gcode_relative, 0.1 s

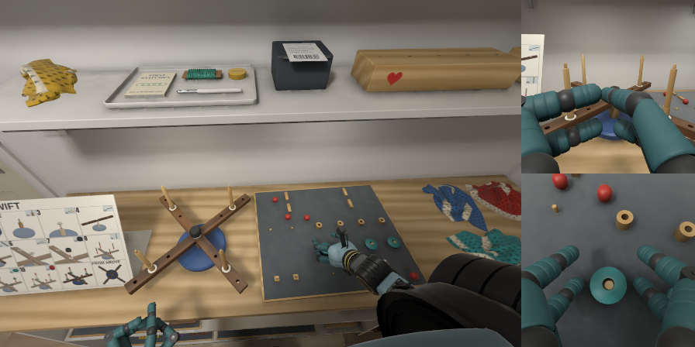R 343 -371 38, 73 -7 -68, -10 -100 0, 54, tips 19 -35 131, 19 35 131, -19 35 131, -19 -34 131. L 319 134 193, 89 -43 16, -43 -90 0, 0, tips 1 0 133, 19 -13 105, -19 -13 106, -19 13 105. Base. Head -24 46. Camera 123 -33 725, 64 -28 -72, -41 -91 0

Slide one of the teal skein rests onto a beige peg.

T1 G91 G1 X-0.6 Y0.0 Z-0.6 A0.0 B0.0 C0.0 S54.0
T2 G91 G1 X0.0 Y0.0 Z0.0 A0.0 B0.0 C0.0 S0.4
